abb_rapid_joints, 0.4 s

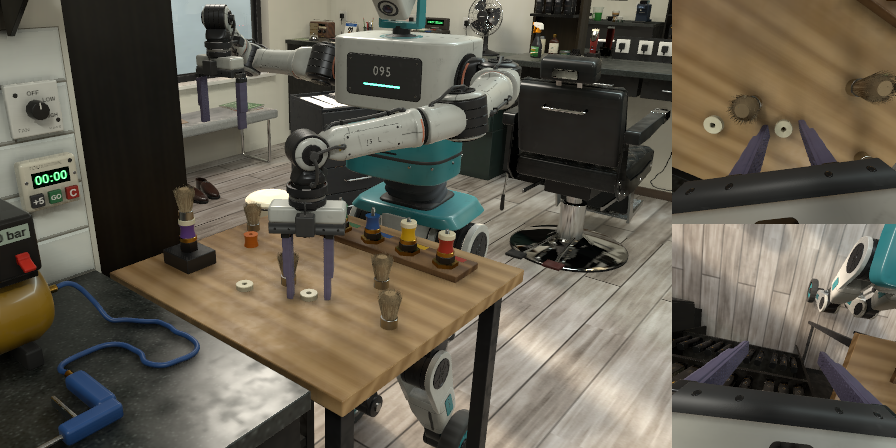R joints 116 100 -86 129 -74 115 -147, 256 -422 180, 0 0 -100, 0 100 0, 128. L joints 89 16 -97 50 94 -83 67, 613 162 14, 0 0 -100, -54 84 0, 54. Torso joints 353. Base. Camera 1379 803 542, -74 -56 -37, -61 80 0
T_ROB_R: MoveAbsJ [115.7,99.8,-85.7,128.9,-73.8,115.5,-147.4], vmax, fine, tool0;
T_ROB_R: g_MoveTo 128.0;
T_ROB_L: MoveAbsJ [88.5,16.2,-97.3,49.9,93.7,-83.3,66.5], vmax, fine, tool0;
T_ROB_L: g_MoveTo 54.4;
Set_torso [353.4];
Set_base [0.0,0.0,0.0];

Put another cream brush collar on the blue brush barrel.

T_ROB_L: MoveAbsJ [88.5,16.3,-97.3,50.0,93.7,-83.2,66.5], vmax, fine, tool0;
T_ROB_L: g_MoveTo 14.4;
